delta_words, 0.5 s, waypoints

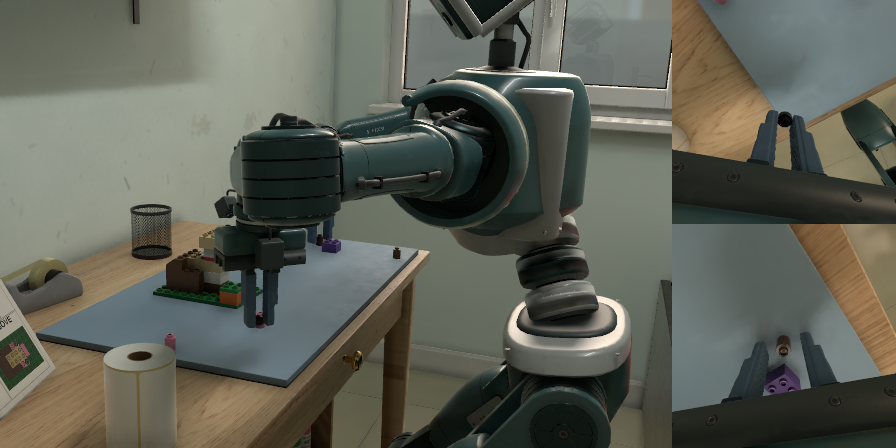R -20 417 1625, 0 100 0, 70 0 71, 36. L -89 363 978, 0 100 0, 90 0 43, 15. Base. Camera 449, 1 23 97, 100 -4 0

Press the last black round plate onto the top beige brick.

R right 0 L left 32 up 46 away 67 tipaway 0 close 15 B500500500
